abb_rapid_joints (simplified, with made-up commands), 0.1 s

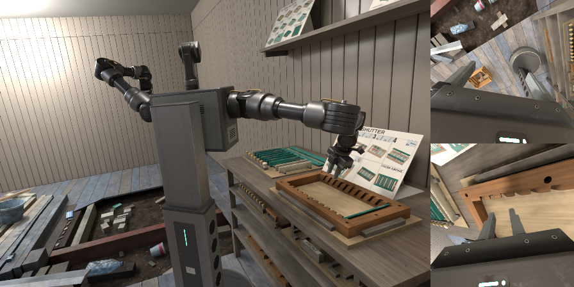R joints 102 121 -114 113 -65 7 -48, 213 -589 103, 30 26 -92, -71 -59 -40, 30. L joints 2 129 8 123 -73 37 130, 335 493 398, 0 0 -100, 0 -100 0, 110. Torso joints 815. Base. Camera -955 -550 560, 88 41 -24, 39 -91 -11
T_ROB_R: MoveAbsJ [102.1,121.2,-113.6,112.7,-64.8,7.0,-48.4], v10, fine, tool0;
T_ROB_R: g_MoveTo 29.9;
T_ROB_L: MoveAbsJ [1.6,129.0,7.6,122.5,-73.5,37.0,130.2], v10, fine, tool0;
T_ROB_L: g_MoveTo 110.0;
Set_torso [814.6];
Set_base [0.0,0.0,0.0];

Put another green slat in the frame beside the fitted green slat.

T_ROB_R: MoveAbsJ [105.0,111.7,-117.8,116.7,-63.9,0.7,-35.4], v400, fine, tool0;
T_ROB_L: MoveAbsJ [1.7,128.9,7.6,122.5,-73.5,36.9,130.1], v10, fine, tool0;
Set_base [0.3,0.0,0.0];
